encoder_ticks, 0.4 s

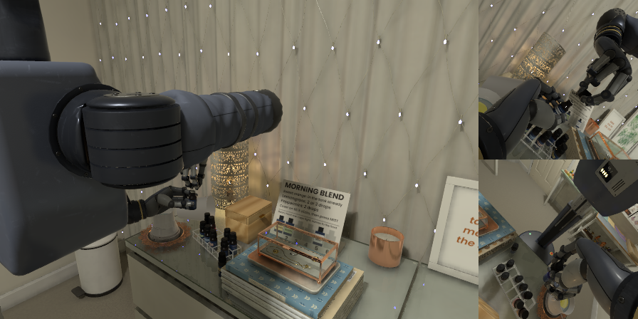R joints 90 -1 -97 65 124 -104 -122, 446 41 233, 0 1 -100, -99 -17 0, 13, tips 16 31 124, 24 59 125, 6 59 125, -10 43 56, -22 42 51. L joints 49 49 -111 116 108 65 21, 446 66 174, 44 -89 -8, -88 -42 -20, 19, tips 14 -28 125, 21 -61 126, 4 -61 124, -12 -60 121, -28 -58 109. Torso joints 752. Base. Camera -145 -527 545, 78 55 -28, 57 -82 -1
3067,2038,943,2786,3454,867,656,13,16,31,124,24,59,125,6,59,125,-10,43,56,-22,42,51,2609,2610,790,3369,3280,2782,2288,19,14,-28,125,21,-61,126,4,-61,124,-12,-60,121,-28,-58,109,752,0,0,2048

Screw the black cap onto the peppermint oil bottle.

3067,2039,943,2785,3454,866,655,0,17,50,118,23,51,123,6,48,119,-10,43,56,-22,42,51,2584,2564,810,3357,3300,2799,2355,4,15,-53,116,21,-48,122,5,-55,122,-12,-54,119,-28,-58,109,752,0,0,2048
